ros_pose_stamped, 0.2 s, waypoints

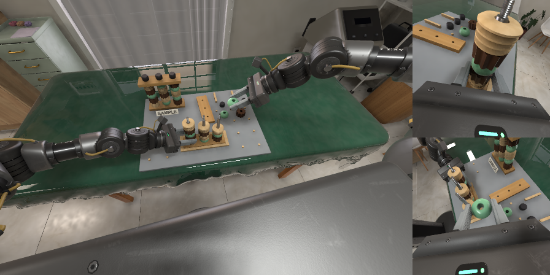R 499 -216 195, 23 73 -64, 96 -29 0, 43. L 471 -39 68, 15 -90 -41, -99 -17 0, 45. Camera 117 -17 603, 52 -13 -84, -24 -97 0
right_pose: {position: {x: 0.4986, y: -0.2160, z: 0.1948}, orientation: {x: -0.729, y: -0.539, z: -0.340, w: 0.250}}
right_gripper: {position: 0.0432}
left_pose: {position: {x: 0.4710, y: -0.0393, z: 0.0684}, orientation: {x: 0.643, y: -0.542, z: 0.414, w: 0.349}}
left_gripper: {position: 0.0446}

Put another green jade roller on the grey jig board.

right_pose: {position: {x: 0.5064, y: -0.2314, z: 0.1516}, orientation: {x: -0.728, y: -0.539, z: -0.341, w: 0.250}}
right_gripper: {position: 0.0406}
left_pose: {position: {x: 0.4715, y: -0.0395, z: 0.0650}, orientation: {x: 0.645, y: -0.543, z: 0.411, w: 0.346}}
left_gripper: {position: 0.0347}
